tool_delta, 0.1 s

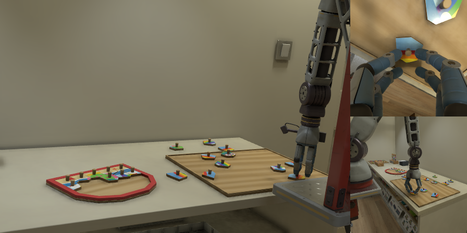R 458 436 1453, 0 100 0, 40 0 91, 20, tips 18 -18 147, 18 18 147, -18 19 146, -18 -19 147. Camera 478, 2 20 98, 100 -9 0

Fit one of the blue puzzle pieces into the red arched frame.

R499501508500500500492t500505500i500495500m500496500r500505500
